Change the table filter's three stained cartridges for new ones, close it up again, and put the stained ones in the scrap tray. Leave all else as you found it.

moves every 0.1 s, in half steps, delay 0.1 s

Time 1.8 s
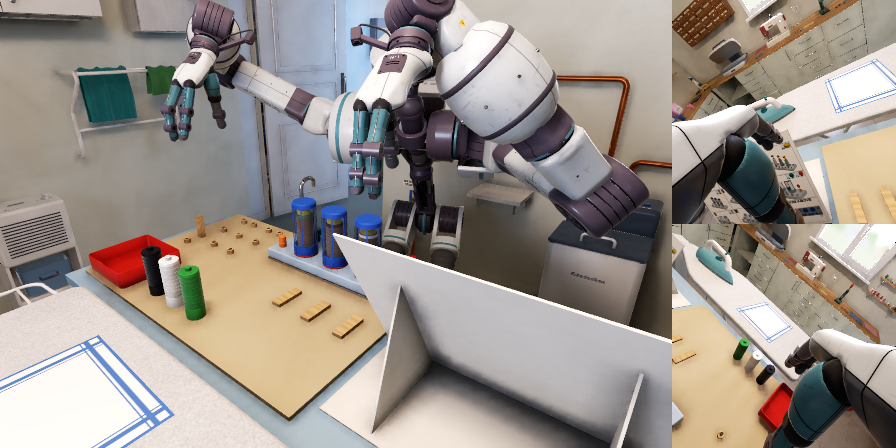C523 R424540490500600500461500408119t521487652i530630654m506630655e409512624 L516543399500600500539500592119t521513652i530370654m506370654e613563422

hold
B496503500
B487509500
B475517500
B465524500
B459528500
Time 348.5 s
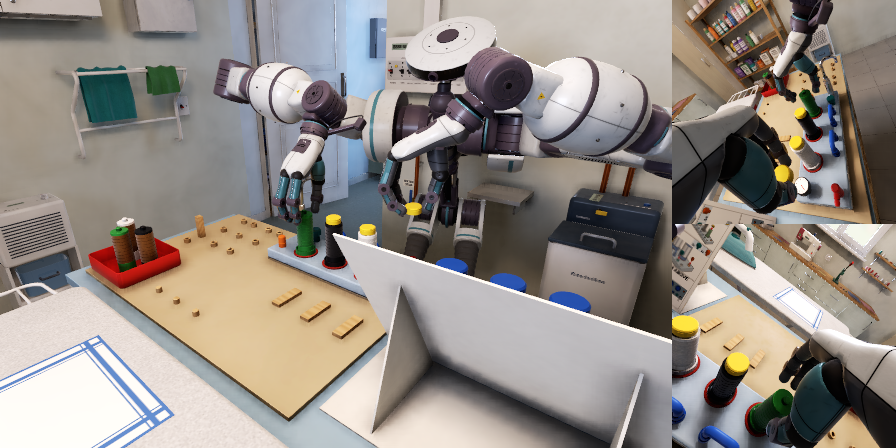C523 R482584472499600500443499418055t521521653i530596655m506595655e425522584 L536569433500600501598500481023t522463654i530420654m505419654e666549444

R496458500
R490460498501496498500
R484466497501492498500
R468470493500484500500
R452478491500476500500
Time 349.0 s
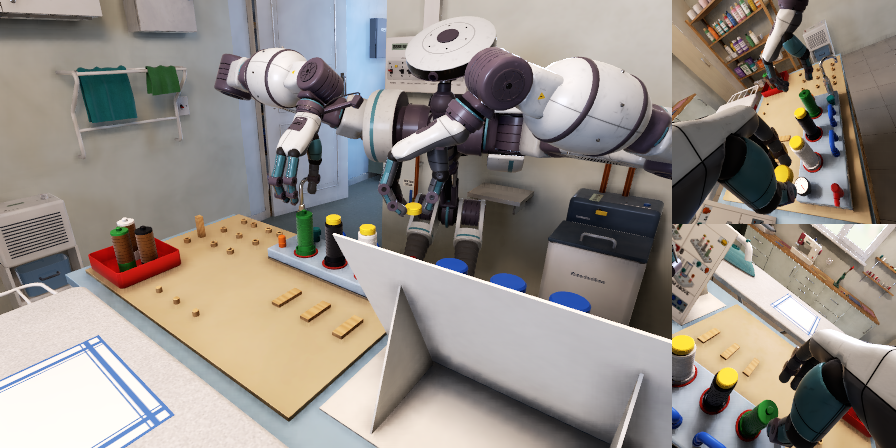C523 R480573471500600500445500416055t521521653i530596655m506595655e425519587 L537569433500600501598500481023t521463653i530420654m505419654e666549444

R444484489500472500500 L494500504498498499500
R442488489500470500500 L489500511498494499500
R440490488498468499500e487536531 L480500517500490500500
R440492488498468499500e488536528 L467500523502486501500
R441492490498470499500e493528523 L452504532500480500500
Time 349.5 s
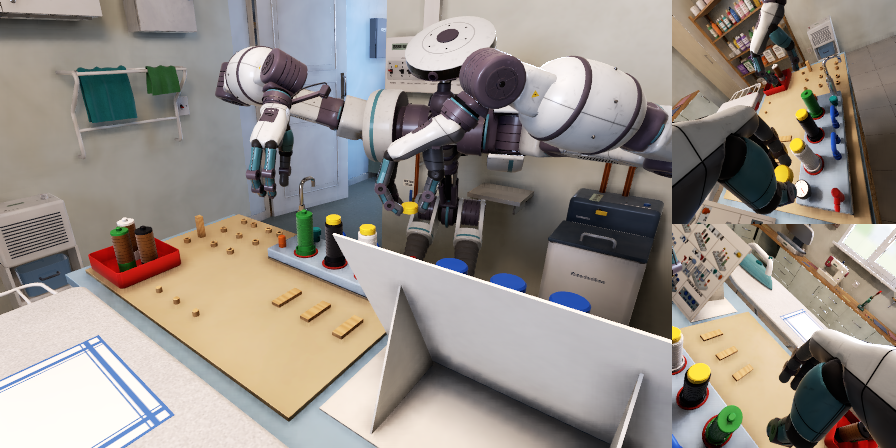C523 R466568468500600500470500405055t521521653i530596655m506595655e422526597 L534569435500600500599500486023t521463653i530420654m505419654e665548444

R443494491500470500500 L444508539500474500500e469474496
R443494491500470500500 L439500542499472502500e467468497
R446496490498470499500 L436498543499472502500t501487496i500508498m500505498e454468496
R450494490498470499500 L437500545499472502500t501485496i500509498e451466497
R449498492500470500500e497510497 L439502548499470502500m501506498
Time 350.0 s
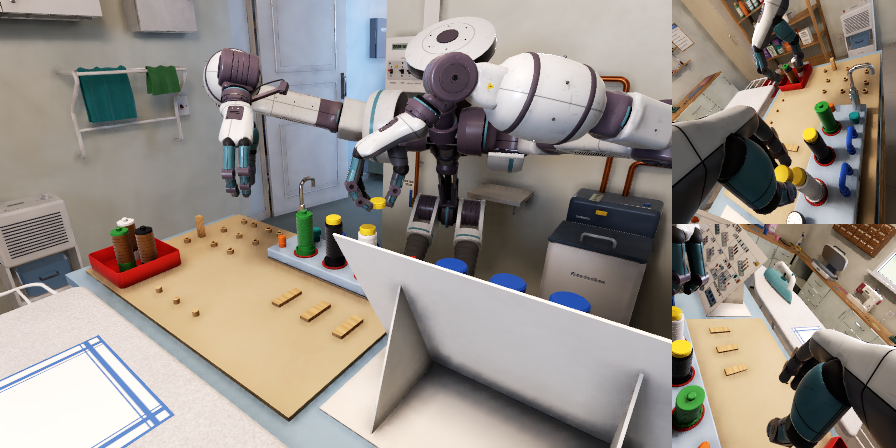C523 R450566466500600500499500400055t521521653i530596655m506595655e420532600 L519569445500600501600500509023t521463653i530421654m505419654e655541443

R450496494500468500500e498514495 L440504544497470501500
R450500496500468500500e498514490 L441506542498470499500
R448494495500470500500e499508487 L437502545500470500500
R450498494500470500500 L438502550499472502500e428464506
R455500494500470500500 L442506545499474502500e429468509
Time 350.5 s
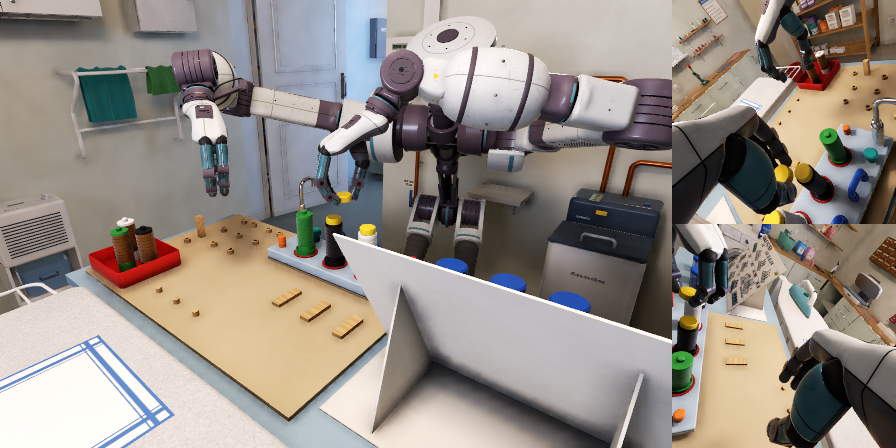C523 R436565464500600500528500404055t521521653i530596655m506595655e420535598 L502570457500600500593499537022t521463653i530421654m506419654e638532443

R455496494500470500500 L447502538499478502500e433470511
R455502494500470500500 L457510530500484500500
R456498490500472500500 L465508520498488499500
R464502493502476501500 L475514518498490499500
R471496496501482503500 L478512517499494502500
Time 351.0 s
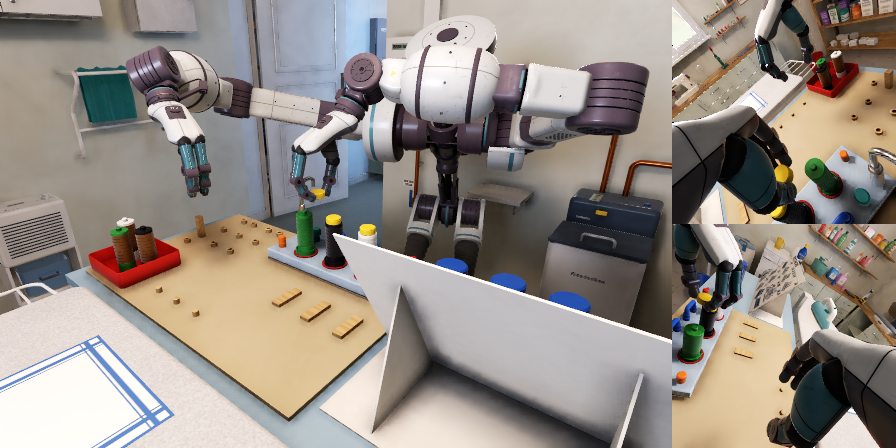C523 R424565462501600500554499416055t521521653i530596655m506595655e420535591 L489572467500600500584499554022t521463653i530421654m506419654e622526445

R481496499501488503500 L478512517499494502500
R489496500500492500500 L478512517500494500500
Re499506491 L478514517500494500500
L479516515500494500500e475494507
L487518510
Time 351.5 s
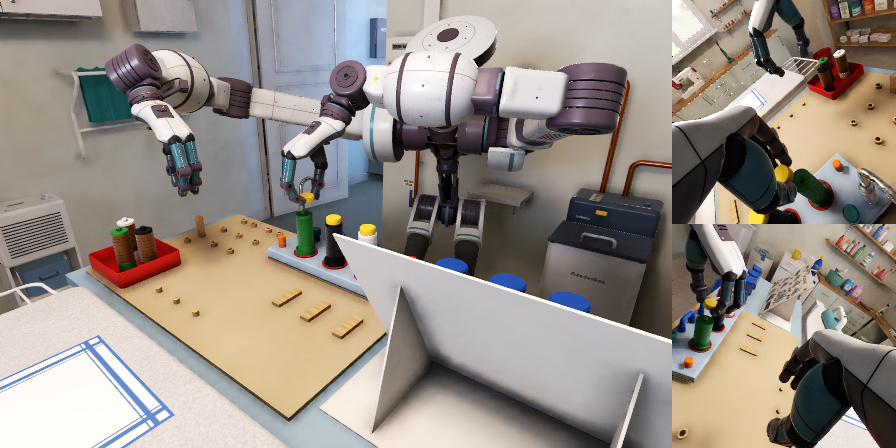C523 R419564462500600499563499423055t521521653i530596655m506595655e421535586 L483576471500600500581500559022t521463653i530421654m506419654e613526446

L494516504
L499516502
L500514500
hold
hold
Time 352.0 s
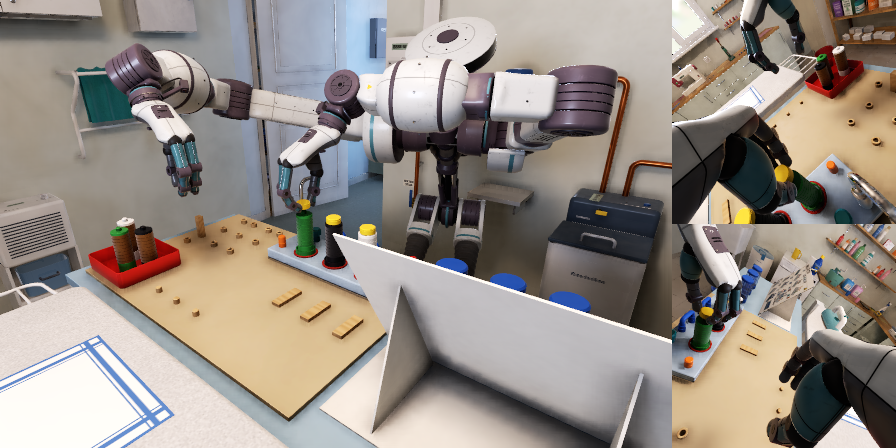C523 R419564462500600500563500422055t521521653i530596655m506595655e421535586 L481580473500600500580500560022t521463653i530421654m506419654e611527447

hold
L500500500
hold
L499502502
L499502502499500502500
L498502504497500501500
L501502503496500500500
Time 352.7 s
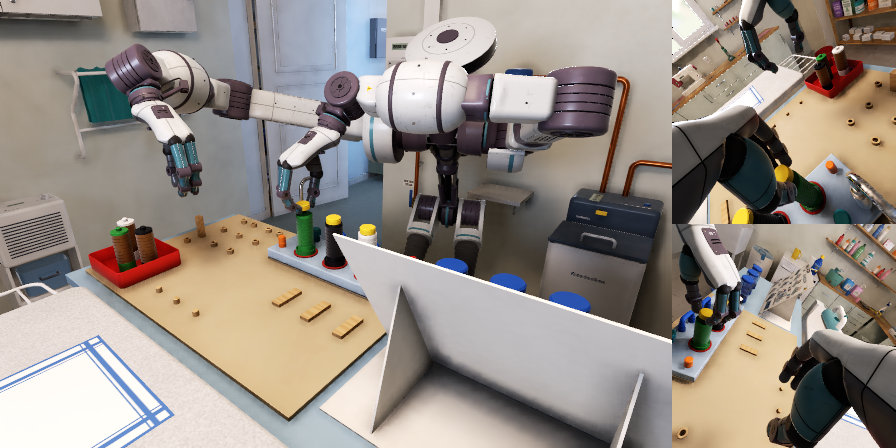C523 R419564462500600500563500422055t521521653i530596655m506595655e421535586 L481581473499600500580500560022t521463653i530421654m506419654e611527447

L503502503495500502500
L503502503
L501504503497500501500
L500504504497500501500
L501504503497500501500
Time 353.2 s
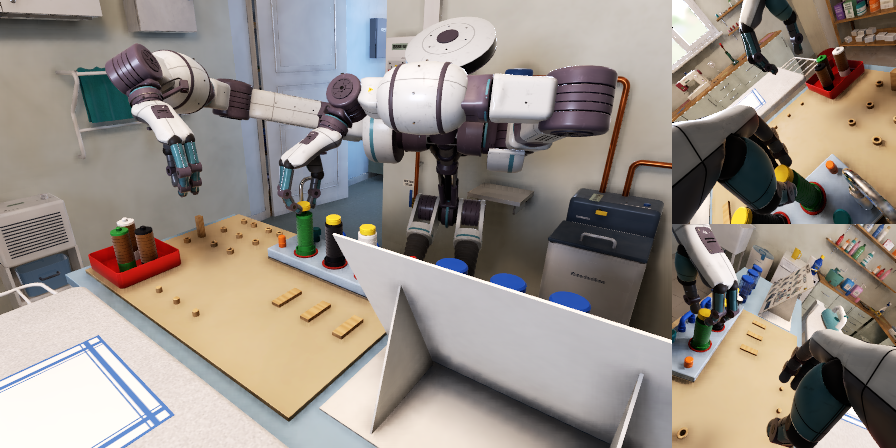C523 R419564462500600500563500422055t521521653i530596655m506595655e421535586 L481581474498600496580504560022t521463653i530421654m506419654e611527447

L500504500
L498504499
L500506500
L500508500
L500510500t502485496
